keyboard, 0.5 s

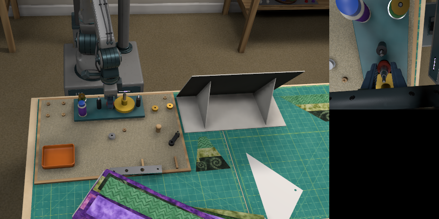R -108 1165 1070, 0 100 0, -17 0 99, 27. Base. Camera 1223, 7 74 67, 100 -9 0

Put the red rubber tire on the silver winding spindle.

> f4 x3
